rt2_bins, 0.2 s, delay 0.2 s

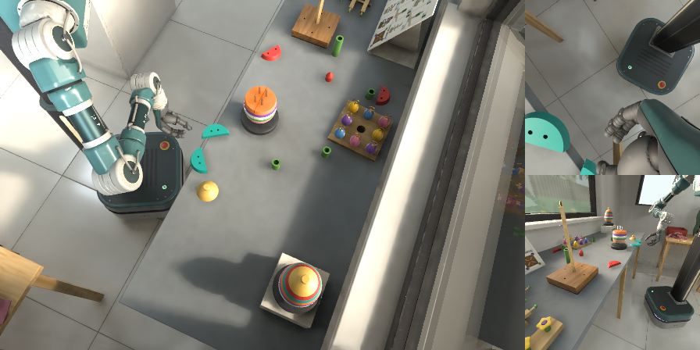R 305 -137 835, 78 -21 -58, -59 2 -80, 31, tips 15 24 124, 24 70 125, 6 70 125, -10 40 66, -21 39 60. Base. Camera 471 -813 2061, 7 37 -93, 100 -8 4

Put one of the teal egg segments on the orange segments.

0 131 133 123 127 103 120 171 128 128 128 128 128 128 128 128 128 128 128 128 128 128 128 128 128 128
